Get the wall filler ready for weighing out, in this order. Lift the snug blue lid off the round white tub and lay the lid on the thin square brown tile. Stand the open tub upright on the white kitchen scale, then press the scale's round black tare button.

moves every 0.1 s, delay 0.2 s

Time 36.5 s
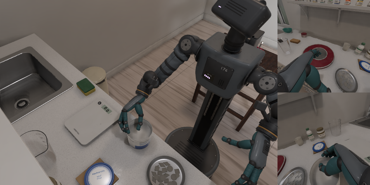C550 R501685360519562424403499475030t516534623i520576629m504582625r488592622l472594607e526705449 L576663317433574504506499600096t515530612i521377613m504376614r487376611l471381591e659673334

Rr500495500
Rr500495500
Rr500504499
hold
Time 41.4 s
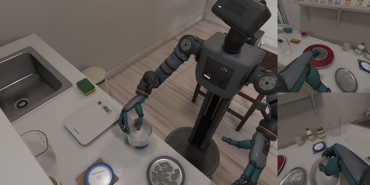C550 R501685360519562424403499475030t516534623i520576629m504582625r487591622l472594607e526705449 L576663317433574504506499600096t515530612i521377613m504376614r487376611l471381591e659673334

Rr500494500
Rr500494500
Rr500499500
Rr500505500
hold
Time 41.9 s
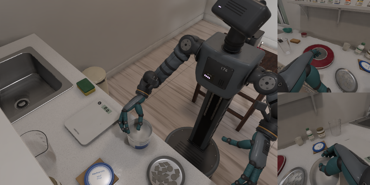C550 R501685360519562424403499475030t516534623i520576629m504582625r487588622l472594607e526705449 L576663317433574504506499600096t515530612i521377613m504376614r487376611l471381591e659673334

hold
Rr500495500
hold
R500498501t500492503i500506500m500503500r500501499l500504498
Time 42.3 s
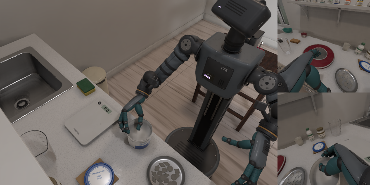C550 R501685360519562424403499475030t516534623i520576629m504582625r487592622l472594607e526705449 L576663317433574504506499600096t515530612i521377613m504376614r487376611l471381591e659673334

R498495501t499465503i500527495m500516498r500515497l499516491
R497495504499500499500t497445493i501543485m500537490r500529491l498524484
R497497507497499499500t497448485i501539483m500538487r500530488l498523481
R499498511496498499500t498467484
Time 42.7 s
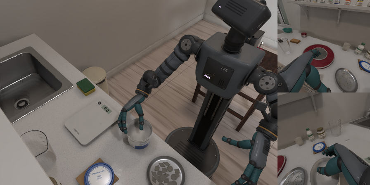C550 R501684360520561424403500475086t515501626i521603624m504601622r487605619l471609599e526705449 L576663317433574504506499600096t515530612i521377613m504376614r487376611l471381591e659673334

R500499515495497499500t500485490i500510493m500512494r500512493
R500499520492496498500t502494495
R500499523491496497500m500502499
R500504523491495497500
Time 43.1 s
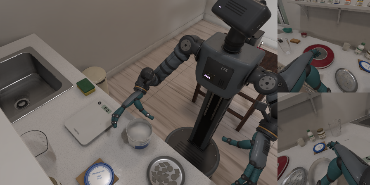C550 R501684366525554420404500471096t514468610i521626610m504627611r487627608l471620589e528707457 L576663317433574504506499600096t515530612i521377613m504376614r487376611l471381591e659673334

R501513520491495497500
R500519515492497497500
R500521509494498498500
R500518505496498499500
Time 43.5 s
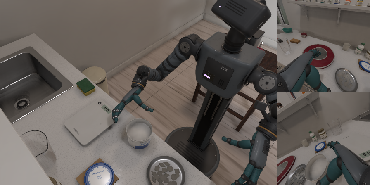C550 R501688374532542415406500465096t515467609i521627610m504628611r487628607l471620589e536711469 L576663317433574504506499600096t515530612i521377613m504376614r487376611l471381591e658673334

R501513504497498499500
R501508503
hold
R500500501
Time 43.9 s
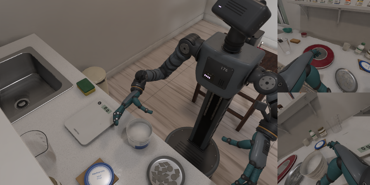C550 R501694376535538414407500462096t515467609i521627610m504628611r487628607l471620589e541712473 L576663317433574504506499600096t515530612i521377613m504376614r487376611l471381591e658673334

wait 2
R502501498
R504504492
R506507486
R508510482
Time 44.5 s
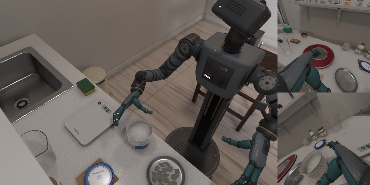C550 R501695375535538414407500462096t515467609i521627610m504628611r487628607l471620589e541712472 L576663317433574504506499600096t515530612i521377613m504376614r487376611l471381591e658673334

R509512481
R509511481
R508510483
R506508487
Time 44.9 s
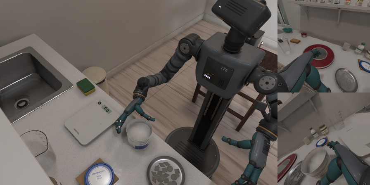C550 R505699367535538414407500462096t515467609i521627610m504628611r487628607l471620589e544715465 L576663317433574504506499600096t515530612i521377613m504376614r487376611l471381591e658673334

R504504492
hold
R500500501
hold
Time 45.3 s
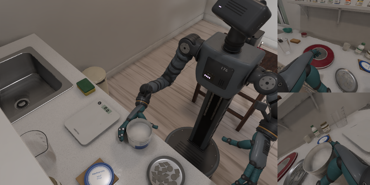C550 R507702361535538414407500462096t515466609i521627610m504628611r487628607l471620589e546716462 L576663317433574504506499600096t515530612i521377613m504376614r487376611l471381591e658673334

R500500501500499500500
hold
Ri500497503m500496503r500497503l501496504
Ri500495504m500495504r500495504l501494506
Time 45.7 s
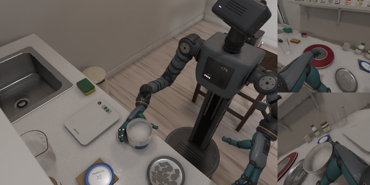C550 R507702361536538415408500461096t515466609i521627610m504628611r487628607l471620589e545715462 L576663317433574504506499600096t515530612i521377613m504376614r487376611l471381591e658673334

Ri500495504m500495504r500494504l501495505
Rt500501501i500495504m500495504r500494504l500495504
Ri500495504m500495504r500495504l500495504
Ri500495504m500495504r500496503l500495503
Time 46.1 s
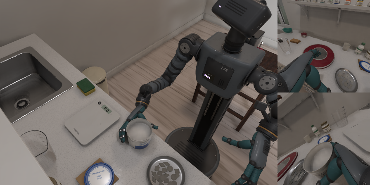C550 R507702361536538415408500461096t515467609i521621614m504621616r487622612l472613596e545715462 L576663317433574504506499600096t515530612i521377613m504376614r487376611l471381591e658673334

Ri500500499m500495504r500496503l500496503
Rm500495504r500495503l500495503
Rm500494504r500496503l500495503
Ri500502499m500493503r500496503l500496503
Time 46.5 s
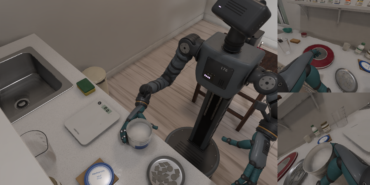C550 R507702361536538415408500461096t515467610i521619616m504615621r488616616l472607600e545715462 L576663317433574504506499600096t515530612i521377613m504376614r487376611l471381591e658673334

Ri500502499m500493503r500496503
R500500502t500502502i500504497m500510493r500510493l499513490
R499500505t500501501i500505496m500517489r500511492l499518485
R498499507
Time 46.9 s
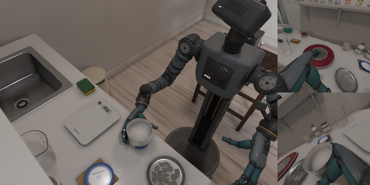C550 R507702361536538415408500461096t515468610i521622614m504610623r488614618l472607601e545715462 L576663317433574504506499600096t515530612i521377613m504376614r487376611l471381591e658673334

Rt500499499m500508494r500506495l499507493
R500500502
hold
Rr500501499
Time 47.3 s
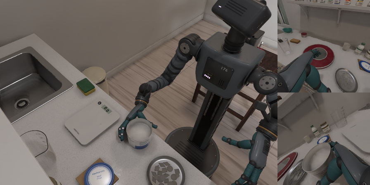C550 R506702363536538415408500461096t515468611i521626611m504626612r487626609l470622587e545715464 L576663317433574504506499600096t515530612i521377613m504376614r487376611l471381591e658673334

Rt500503503i500497503m500496503r500497503l501497503
Rt500505504i500495504m500494504r500495504l501496504
Ri500495504m500494504r500495504l501496504
Ri500494504m500495504r500494504l501497503
Rt500502501i500495504m500496504r500495504l500497503
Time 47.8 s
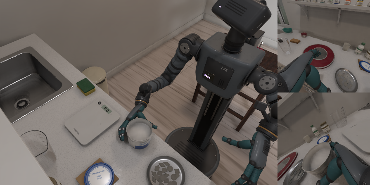C550 R507702363536538415408500461096t515471613i521622614m504622615r488623612l471619591e545715464 L576663317433574504506499600096t515530612i521377613m504376614r487376611l471381591e658673334

Rt500502501i500495504m500495504r500495503l500497503
Rt500503501i500495503m500494503r500495503l500496503
Rt500503502i500493504m500494503r500495503l500496504
Rt500504502i500494503m500495503r500496503l500496504
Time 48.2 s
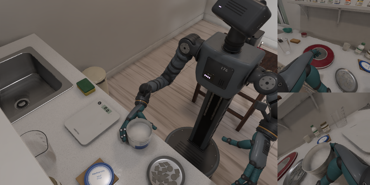C550 R507702363536538415408500461096t515474615i521616619m504616620r488616616l472615594e545715464 L576663317433574504506499600096t515530612i521377613m504376614r487376611l471381591e658673334

Rt500504503i500500499m500495503r500496503l500495504
Rt500504503i500501499m500495503r500495503
Rt500504502i500502499m500495502r500494502l500494504
Rt500505503i500502499m500495501r500494501l500494504
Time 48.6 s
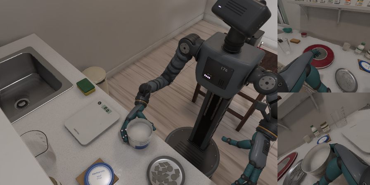C550 R506702363536538415408500461096t515479618i521611620m504609624r488611620l472608600e545715464 L576663317433574504506499600096t515530612i521377613m504376614r487376611l471381591e658673334

Rt500506503m500495500r500495500
Rt500506503m500501500r500494500l500497502
Rt500504501m500499500r500501500l500502499
Rt501522505i500492503m500493501
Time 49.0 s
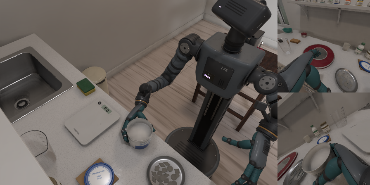C550 R506702363536538415408500461096t515484622i521614619m504605625r488603621l472601604e545715464 L576663317433574504506499600096t515530612i521377613m504376614r487376611l471381591e658673334

Rt501541505i499482505m500486501
Rt502551503i499477506m500480502r500492502
Rm500478501r500488503
Rt501541499
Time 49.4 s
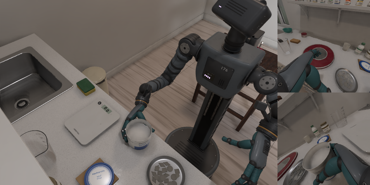C550 R507702363536538414408499461096t515494625i521611620m504608625r488606621l472603603e545715464 L576663317433574504506499600096t515530612i521377613m504376614r487376611l471381591e658673334

Ri500479505
Rt501541499
R501500502500500499500
hold
R501499501
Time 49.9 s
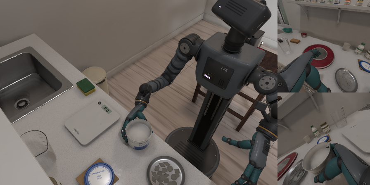C550 R506702362535538414408499462096t515495625i521609621m504607625r487604622l472603603e545715464 L576663317433574504506499600096t515530612i521377613m504376614r487376611l471381591e658673334

R500497501
R500493502
R500489502
R500485501 L501499502
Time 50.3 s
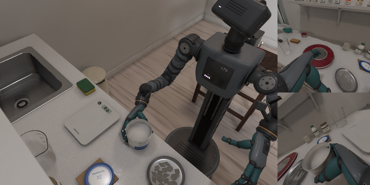C550 R506702363536538415408500462096t513495624i520609621m503607625r487604622l472603603e545715464 L576663317433574504506499600096t515530612i521377613m504376614r487376611l471381591e659674334

R500481501
R501480502
R500481503t506542500i500482504m501480501
R500486502
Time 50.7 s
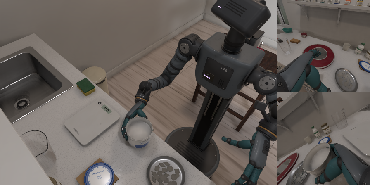C550 R507696362536538415408500462096t511494624i520608621m503606625r486604622l472603603e543715462 L576663317433574504506499600096t515530612i521377613m504376614r487376611l471381591e659673334

R500493502
hold
hold
R499497502t506541500i501482504m502479501
R494496504499502501500
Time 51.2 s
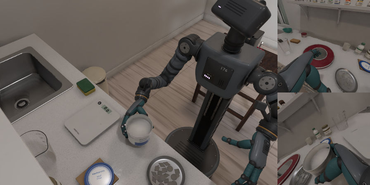C550 R506693363536538415408500462096t512494624i519608621m502606625r486604622l472603603e542714461 L576663317433574504506499600096t515530612i521377613m504376614r487376611l471381591e659673334

R487494507499505501500
R478493511500507500500
R472492513500509500500
R467492515499511500500
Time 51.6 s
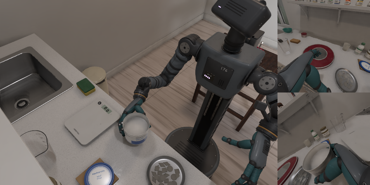C550 R501692365530538412405500468096t514494624i519608621m502606626r486603622l472603603e541714461 L576663317433574504506499600096t515530612i521377613m504376614r487376611l471381591e659673334

R466493515499511500500
R466494515499511500500
R466497515500512501500
R466498515500512501500
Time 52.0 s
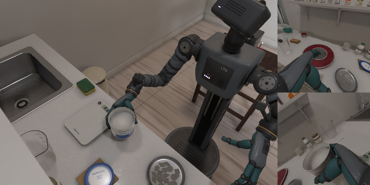C550 R485690370515537408401500484096t514494624i519608621m502606626r486603622l472603603e538713460 L576663317433574504506499600096t515530612i521377613m504376614r487376611l471381591e659673334

R466498515499512500500
R466498515499512500500
R466497515500512501500
R467497515500512501500
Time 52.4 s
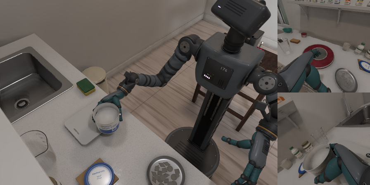C550 R468690376498536407400500502096t514494624i519608621m502606626r486603622l472603603e536712457 L576663317433574504506499600096t515530612i521377613m504376614r487376611l471381591e659673334

R467498514499511500500
R472500512499509500500
R478500510500508501500
R487502507500506501500
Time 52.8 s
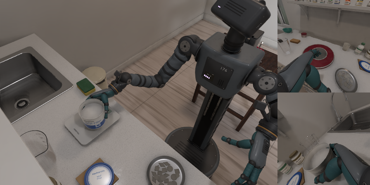C550 R453691381484536408402500518096t514494624i519608621m502606626r486603622l472603603e533710454 L575663317433574504506500600096t515530612i521377613m504376614r487376611l471381591e659673334

R494503504
R499506502500501500500
R500507502500501500500t504540501i501483504m502478501r501490502
R501508502
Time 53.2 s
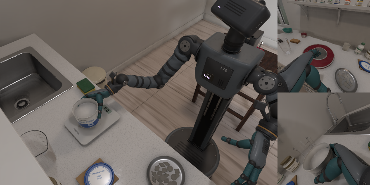C550 R448694383479536409403500523096t514494624i519608621m502606626r486603622l472603603e533710453 L576663317433574504506500600096t515530612i521377613m504376614r487376611l471381591e659673334

R502506501
R502502501
hold
hold
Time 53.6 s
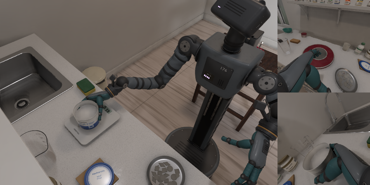C550 R448697383478536409403500524096t514493624i520608621m503605626r486603622l472603603e534711453 L576663317433575504506500600096t515530612i521377613m504376614r487376611l471381591e659673334

R501500500t503530502i501487503m501484501r501493501
Rt501510502i500496502m500495501r500498500
Rt500499500i500501500m500501500r500501500
Ri500501499m500501499r500501500l500501499
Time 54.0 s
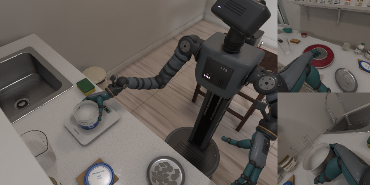C550 R448697383478535409403499524096t513493624i520608621m503606626r487603622l472603603e534711453 L576663317433574504506500600096t515530612i521377613m504376614r487376611l471381591e659673334

Rt501499501i500501499m500502499r500502500l500502499
Rt501500500i500502498m500502498r500502499l500503498
Rt502497499i500507496m500505497r500506497l500506496
Rt503489495i501516489m501510493r501511493l500510493
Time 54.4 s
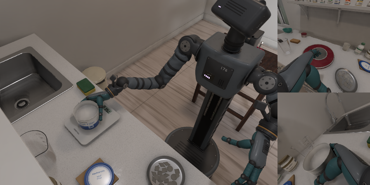C550 R448697383478535409403500523096t512487622i519611619m503609624r486606622l472604602e534711453 L576663317433574504506500600096t515530612i521377613m504376614r487376611l471381591e659673334

Rt506480489i501517488m501514490r501512492l499514489
Rt502482488i501511492r501509494
Rt500493495m501505497r500508495l499507494
Rt498500500i501500501r500505497
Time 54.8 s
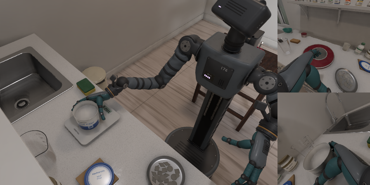C550 R448697383478536409403500523096t517469613i520628607m503623615r487619614l471617592e534711453 L576663317433574504506499600096t515530612i521377613m504376614r487376611l471381591e659673334

Rt499503501i500498502
Ri500497503
Rt500501500i500496503
Ri500496504
